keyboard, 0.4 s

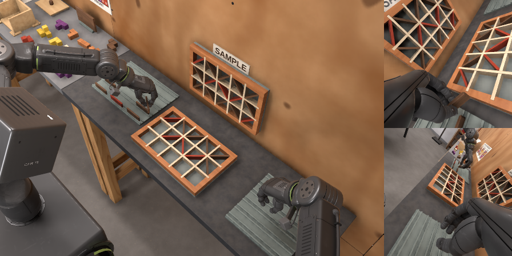R 198 864 452, 0 100 0, -57 0 82, 14, tips 13 26 104, 20 53 105, 5 53 105, -9 33 55, -17 33 50. L -144 923 857, 4 100 -4, -97 3 -22, 1, tips 13 -33 105, 20 -47 105, 5 -47 105, -8 -36 47, -18 -35 43. Base. Camera 995, 0 78 63, 100 0 0

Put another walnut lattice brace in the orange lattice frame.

L> d29 f18 s43 k1 e8 l1 x1
